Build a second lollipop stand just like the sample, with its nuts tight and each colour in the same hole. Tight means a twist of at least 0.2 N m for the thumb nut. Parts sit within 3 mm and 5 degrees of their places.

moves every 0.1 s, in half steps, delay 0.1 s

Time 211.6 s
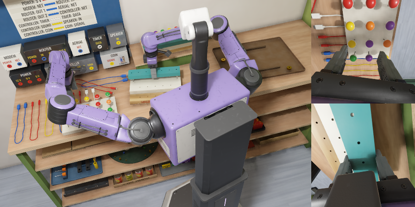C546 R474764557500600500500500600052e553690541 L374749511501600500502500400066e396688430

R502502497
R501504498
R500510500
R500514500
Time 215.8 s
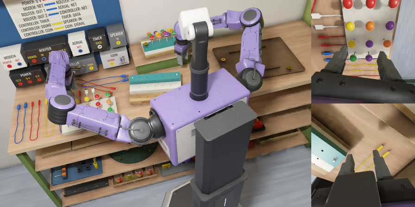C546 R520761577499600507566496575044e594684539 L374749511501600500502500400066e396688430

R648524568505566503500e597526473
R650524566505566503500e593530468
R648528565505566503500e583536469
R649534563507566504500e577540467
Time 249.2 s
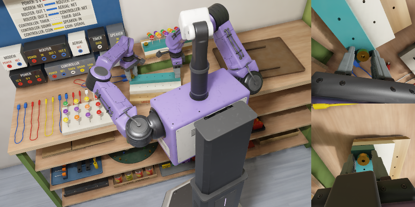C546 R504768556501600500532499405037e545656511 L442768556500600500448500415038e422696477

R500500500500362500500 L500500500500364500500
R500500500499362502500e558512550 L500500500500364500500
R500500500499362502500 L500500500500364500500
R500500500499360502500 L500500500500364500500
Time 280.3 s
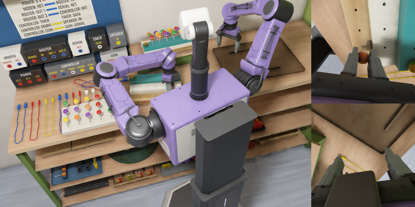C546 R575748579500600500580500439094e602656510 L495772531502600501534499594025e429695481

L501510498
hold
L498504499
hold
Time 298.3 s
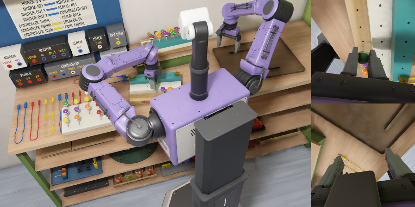C546 R575748579500600500580500439094e602656510 L474763531500600500534500594024e418689470

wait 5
L497502501
L496508502
L493512503
L494514501
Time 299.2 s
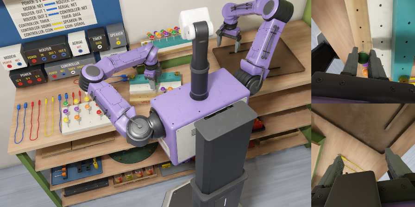C546 R575748579500600500580500439094e602656510 L474764531500600500534500594024e418689470

L497514501
L500514500
L500514500
L500514500
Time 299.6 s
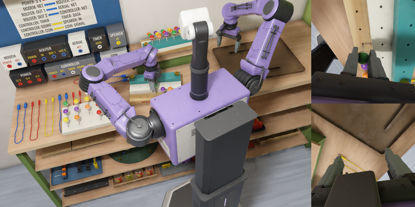C546 R575748579500600500580500439094e602656510 L473766531500600500534500594024e417691471

L500514500
L500514500
L500514500
L500514500
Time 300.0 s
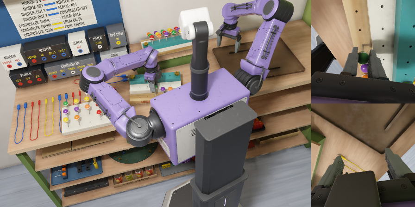C546 R575748579500600500580500439094e602656510 L473768531500600500534500594024e417692471

L500516500501500498500
L500516500
L500514500
L500514500
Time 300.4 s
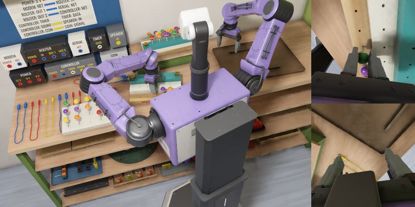C546 R575748579500600500580500439094e602656510 L473771531501600501534499594024e417693471

L500514500
hold
hold
hold
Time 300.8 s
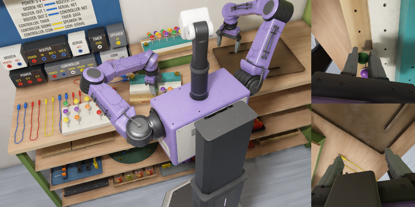C546 R575748579500600500580500439094e602656510 L473773531501600501534499594024e417694472

L500504500500500500515
L500504500500500500514
hold
hold
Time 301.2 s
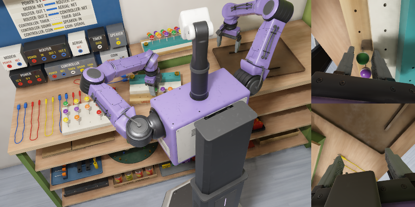C546 R575749579500600500580500439094e602656510 L473773531501600501534499594038e417694472

L498482499
L497454501
L475438499
L436444493
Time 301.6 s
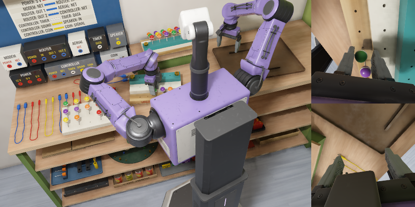C546 R575749579500600500580500439094e602656510 L472768531501600501534499594038e417692470

L391462490
L357482485
L336494484499500502500
L330500482
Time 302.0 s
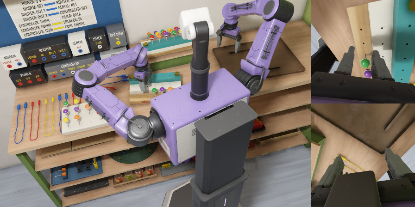C546 R575748579500600500580500439094e603656510 L452763529501600501534499594038e407690459

L327502483
L326502482
L325502484
L325502484
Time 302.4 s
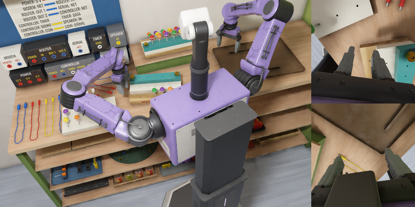C546 R575748579500600500580500439094e603656510 L427763527501600501534499594038e400691447

L325502484499500502500
L326502482
L343502484
L372502487
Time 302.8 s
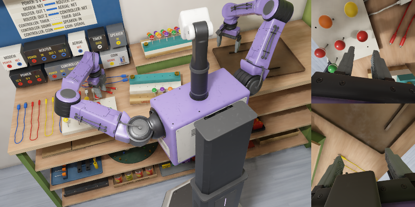C546 R575748579500600500580500439094e603656510 L398764524501600500534499594038e397694441

L411502492
L451500496
L479500499
hold
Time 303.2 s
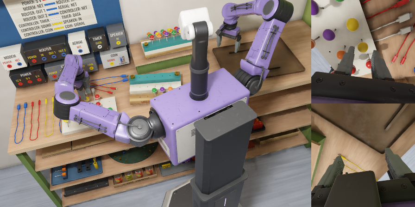C546 R575748579500600500580500439094e603656510 L383764523501600500534500594038e397695441

hold
hold
L501520498
L500540496
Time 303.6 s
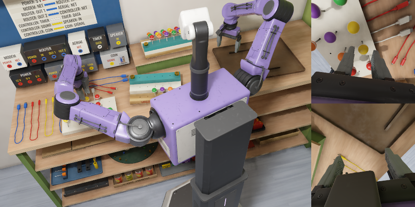C546 R575748579500600500580500439094e602656510 L383765523500600500534500594038e397695441

L500554496
L499552497
L500536500
L500518500
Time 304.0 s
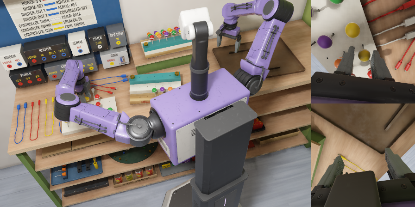C546 R575748579500600500580500439094e602656510 L383773522500600500534500594038e396698442

L500506500
hold
hold
L500500500500500500482
hold
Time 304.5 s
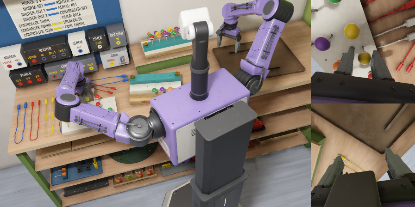C546 R575748579500600500580500439094e602656510 L383774522500600500534500594036e396698442

hold
hold
L500496500500500500494
L500480500
L500462500
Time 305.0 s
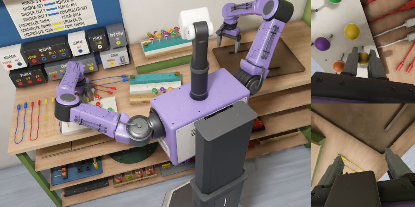C546 R575748579500600500580500439094e602656510 L383772523500600500534500594024e396698442

L500446500
L501444498
L501460498
L501480498
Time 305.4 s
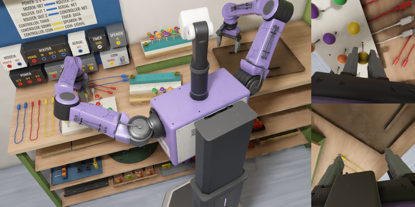C546 R575748579500600500580500439094e602656510 L383764522500600501534500594024e397695440

hold
L500498500
hold
hold
L502472501
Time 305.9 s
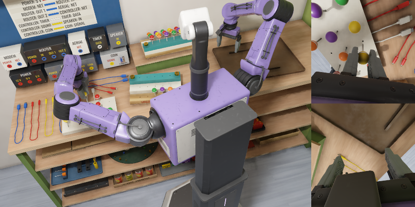C546 R575748579500600500580500439094e602656510 L383764522500600500534500594024e397694440

L511444502
L544422506
L582420508
L619440512
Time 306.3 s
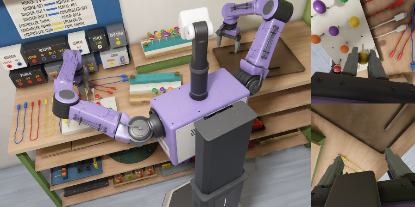C546 R575748579500600500580500439094e602656510 L389753523500600501534499594024e398690440

L642466514
L653488514
L658496515
L659500516
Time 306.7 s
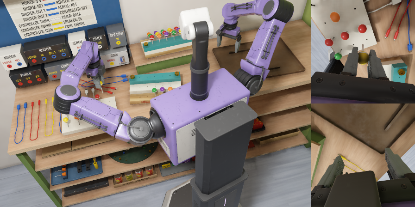C546 R575748579500600500580500439094e602656510 L413749526499600500534500594024e401686442

L662500515499500497500
L662500515
L660502514
L655508515
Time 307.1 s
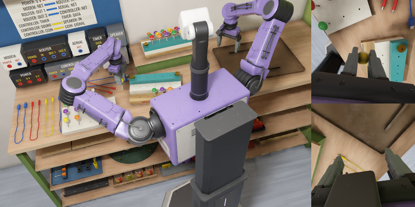C546 R575748579500600500580500439094e602656510 L439749528500600500534500594024e406683451

L646518515
L619542512
L586564509
L549574504
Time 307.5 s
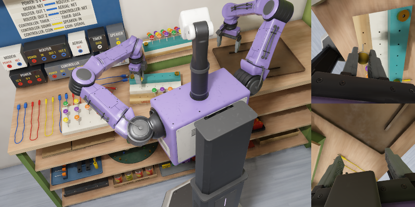C546 R575749579500600500580500439094e602656510 L460754530500600500534500594024e413684462

L525570501
L509548501
L503524499501500498500
hold
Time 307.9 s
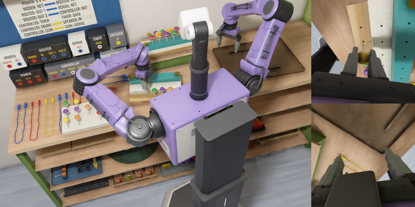C546 R575748579500600500580500439094e602656510 L463763530501600500534500594024e413689465

hold
L500500500
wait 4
L500502500
L499506502
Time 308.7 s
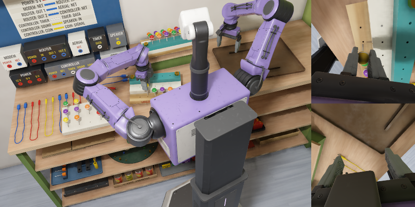C546 R575748579500600500580500439094e602656510 L463764531501600500534500594024e413689465

L499512502
L499514502
L499514502
L500514500
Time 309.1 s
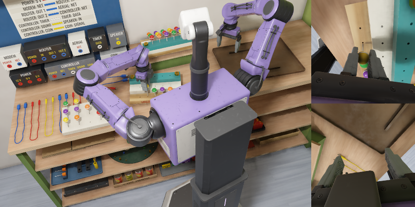C546 R575748579500600500580500439094e602656510 L463766531501600500534500594024e413690466

L500514500
L500516500
L498516499
L498516499
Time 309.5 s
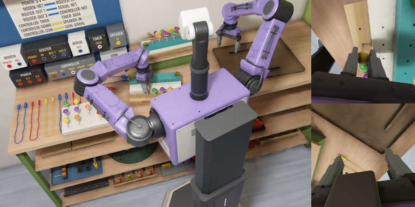C546 R575748579500600500580500439094e602656510 L463768531501600500534500594024e413691466

L498514499
L500514500
L501514498
L501514498
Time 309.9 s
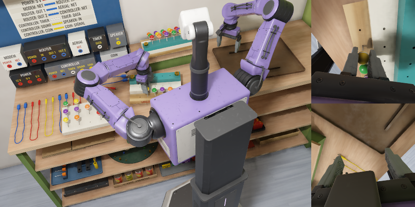C546 R575748579500600500580500439094e602656510 L463771531501600500534500594024e413692467

L501514498
L500514500
L500512500
hold
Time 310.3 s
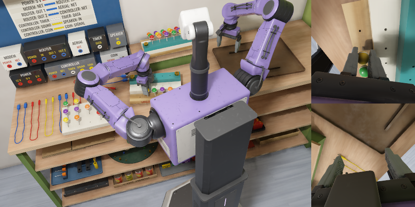C546 R575748579500600500580500439094e602656510 L463773531501600500534500594024e413693467

hold
L500502500500500500514
hold
hold
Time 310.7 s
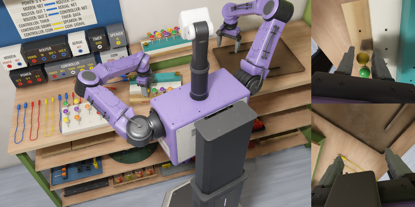C546 R575749579500600500580500439094e602656510 L463773531501600500534500594038e413694467

L500482500
L500456500
L478440498
L448440496
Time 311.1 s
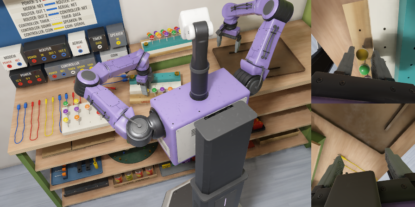C546 R575748579500600500580500439094e602656510 L462768531501600500534499594038e412691466

L406458492
L373478490500500500500
L352494489
L343502488
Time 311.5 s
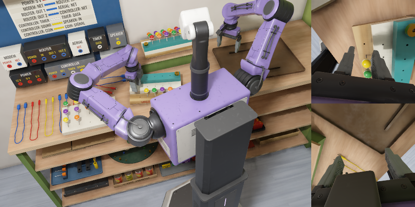C546 R575748579500600500580500439094e603656510 L444763530501600500534499594038e406689456

L341502487
L341502487501500503500
L342500485
L345500485
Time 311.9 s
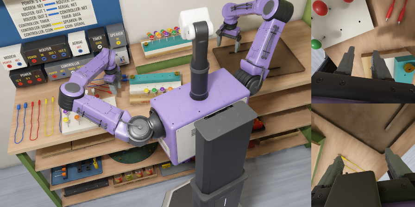C546 R575748579500600500580500439094e603656510 L415763527501600501534499594038e400691446

L365500487
L393502491498500503500
L433502494
L466500498
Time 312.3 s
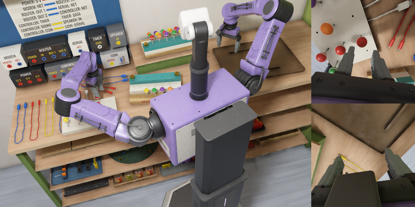C546 R575748579500600500580500439094e603656510 L399763526500600500534500594038e398693443

L487500499
hold
hold
hold
hold
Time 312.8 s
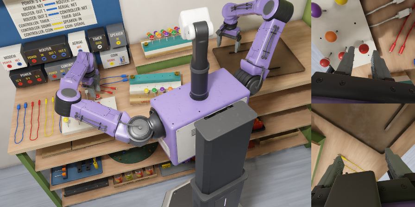C546 R575748579500600500580500439094e602656510 L397764526499600500534500594038e398693443

L500514500
L500528500
L499540497
L499542497
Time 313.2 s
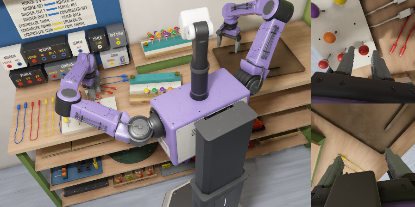C546 R575748579500600500580500439094e602656510 L397767526499600500534500594038e398694443

L501538498
L503534499
L502522501
L500512500
